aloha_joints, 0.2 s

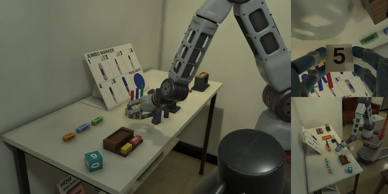R joints 0 28 134 59 -39 -89, 834 -138 78, 54 -54 -64, 82 50 27, 40, tips 18 -28 146, 18 28 146, -18 28 146, -18 -27 146. Torso joints 330. Base. Camera 780 825 536, 2 -93 -37, -100 -4 5
[0.005, 0.496, 2.333, 1.032, -0.681, -1.558, 0.32, 0.018, -0.028, 0.146, 0.018, 0.028, 0.146, -0.018, 0.028, 0.146, -0.018, -0.027, 0.146, 0.330, 0.000, 0.000, 0.000]

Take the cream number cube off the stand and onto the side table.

[0.027, 0.523, 2.359, 0.917, -0.721, -1.628, 0.19, 0.018, -0.016, 0.143, 0.018, 0.011, 0.141, -0.018, 0.011, 0.141, -0.018, -0.010, 0.141, 0.330, 0.000, 0.000, 0.000]
